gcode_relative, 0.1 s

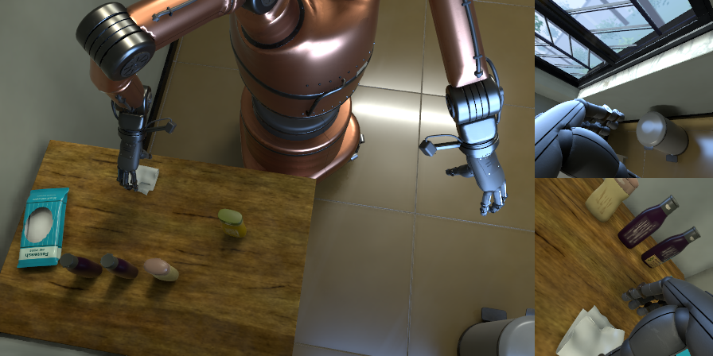R 76 -567 60, 0 0 -100, 56 -83 0, 79, tips 13 -7 104, 18 86 105, 3 85 106, -11 86 102. L 607 -63 292, 0 0 -100, -100 0 0, 81, tips 13 10 103, 18 -89 104, 3 -89 105, -11 -90 102. Camera 628 -536 1131, -30 19 -93, 58 81 -2

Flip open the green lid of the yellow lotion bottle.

T1 G91 G1 X-0.1 Y-0.1 Z-4.6 A-0.3 B0.0 C0.0 S79.4
